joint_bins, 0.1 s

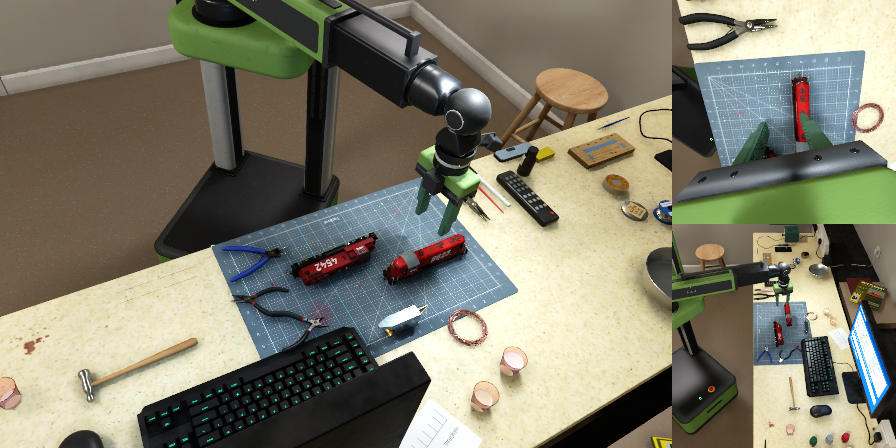R joints -60 156 0 -90 96, 383 586 96, -1 0 -100, 59 81 -1, 54. Torso joints 612. Camera 1092 561 829, -64 -15 -75, -30 95 7

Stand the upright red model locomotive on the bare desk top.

130 133 128 128 132 121 128
